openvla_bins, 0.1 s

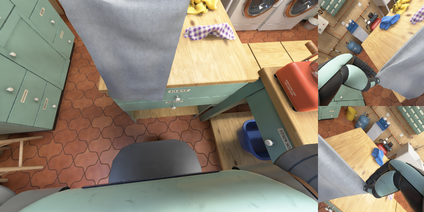R 45 -221 192, -2 45 89, -10 -89 44, 0, tips 12 34 103, 14 48 105, 3 46 104. L -174 -198 178, -2 44 90, 10 89 -44, 0, tips 15 -35 103, 17 -48 105, 3 -47 105. Base. Head -6 54. Camera 1220, 3 -34 -94

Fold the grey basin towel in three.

127 123 134 128 128 128 0 128 128 128 128 128 128 128 128 128 127 122 135 128 128 128 0 128 128 128 128 128 128 128 128 128 128 128 128 128 128
